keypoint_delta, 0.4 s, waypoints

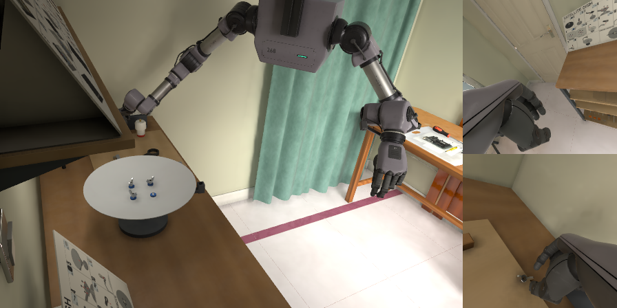R -480 817 1567, 0 100 0, -75 0 66, 9, tips 15 29 124, 22 64 125, 5 43 74, -11 40 66, -27 37 59. L 464 550 812, 0 100 0, 23 0 97, 23, tips 15 -28 124, 22 -66 125, 5 -65 125, -11 -40 66, -27 -38 60. Base. Camera 857, 4 50 86, 100 -9 0

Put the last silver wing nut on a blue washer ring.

R499514500500500500500499500t500500500i500500500m500500499r500500500l500500499 L500500500501500504499500496t500500500i500500500m500500500r500500500l500500500
